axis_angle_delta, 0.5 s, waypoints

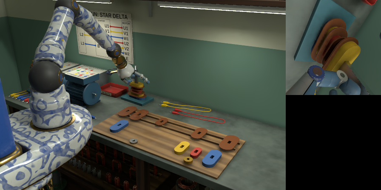R 665 107 98, 50 -3 -86, 86 -7 50, 115, tips 0 28 102, 73 42 145, -73 42 146. Base. Camera -528 -857 693, 73 55 -39, 59 -81 -3

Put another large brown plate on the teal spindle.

position: -6.1 -0.2 4.9; rotation: 0.02 0.07 -1.00 23.4; gripper: 11.5; thumb: 0.0 -0.1 -0.3; index: 0.0 0.0 0.0; middle: 0.0 0.0 0.0
base: 0.0 0.0 0.0
